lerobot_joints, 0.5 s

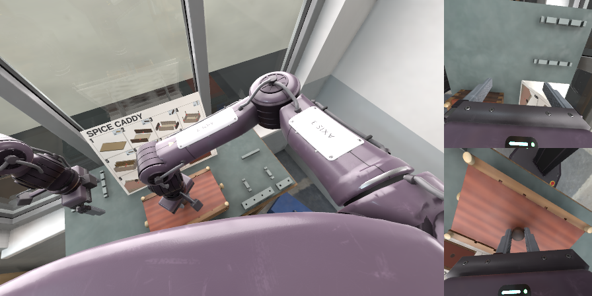R joints 83 -9 -108 95 -74 -8 142, 291 105 107, -1 -2 -100, -79 61 0, 26. L joints 70 88 -86 120 -76 -9 50, 340 386 149, 0 0 -100, 94 33 0, 110. Torso joints 835. Base. Camera 123 -6 711, 52 -8 -85, -15 -99 0
{"right_j1.pos": 83.2, "right_j2.pos": -9.4, "right_j3.pos": -108.3, "right_j4.pos": 95.4, "right_j5.pos": -74.2, "right_j6.pos": -7.9, "right_j7.pos": 142.3, "right_grip.pos": 24, "left_j1.pos": 69.9, "left_j2.pos": 88.3, "left_j3.pos": -86.5, "left_j4.pos": 119.5, "left_j5.pos": -75.5, "left_j6.pos": -8.7, "left_j7.pos": 49.6, "left_grip.pos": 100, "t1.pos": 834.9, "forward.pos": 0.0, "left.pos": 0.0, "turn_left.pos": 0.0}

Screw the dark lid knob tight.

{"right_j1.pos": 80.1, "right_j2.pos": -7.7, "right_j3.pos": -105.3, "right_j4.pos": 95.3, "right_j5.pos": -76.9, "right_j6.pos": -10.3, "right_j7.pos": 168.5, "right_grip.pos": 34, "left_j1.pos": 70.0, "left_j2.pos": 88.4, "left_j3.pos": -86.4, "left_j4.pos": 119.6, "left_j5.pos": -75.7, "left_j6.pos": -8.6, "left_j7.pos": 49.6, "left_grip.pos": 100, "t1.pos": 833.9, "forward.pos": 0.0, "left.pos": 0.1, "turn_left.pos": 0.0}
